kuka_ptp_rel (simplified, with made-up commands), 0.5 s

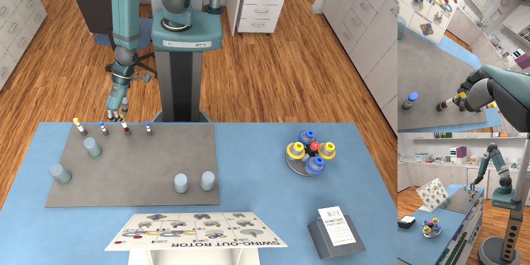R joints 28 28 134 -21 0, 469 -204 131, 3 -2 -100, 88 -47 3, 10, tips 15 33 124, 21 56 125, 4 59 125. Torso joints 748. Base. Camera 1039 51 862, -56 5 -83, 2 100 4

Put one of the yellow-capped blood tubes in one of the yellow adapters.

PTP_REL {A1 0.01, A2 -3.00, A3 0.40, A4 2.60, A5 -0.01}
GRIP(0.0)
